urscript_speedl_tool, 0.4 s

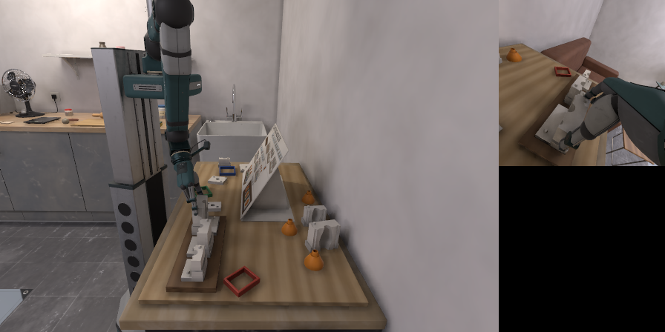R -153 409 733, 32 95 0, 1 -1 -100, 63, tips 16 -6 125, 15 99 126, 6 44 66. Base. Camera 528, 1 36 93, 100 -2 0

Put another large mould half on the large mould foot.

speedl(in_tool([0.024, 0.001, -0.058, 0.00, 0.00, 0.00]), a=5)
rq_move(87)
set_thumb([0.000, 0.000, 0.000])
set_index([0.000, 0.003, 0.000])
set_middle([0.000, -0.001, 0.007])
set_base([0.000, 0.000, 0.000])
